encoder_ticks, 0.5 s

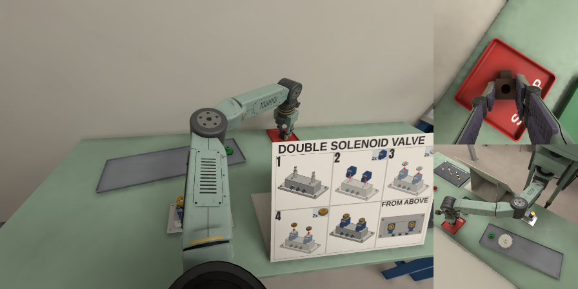R joints -10 104 93 66 78 73 -5, 858 -318 34, 22 -27 -94, -78 -63 0, 29. Torso joints 556. Base. Camera 241 1 475, 77 1 -64, 1 -100 0
1932,3231,3108,2803,2933,2875,1988,29,556,0,0,2048

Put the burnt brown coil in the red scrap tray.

1932,3230,3108,2803,2933,2875,1988,41,556,0,0,2048
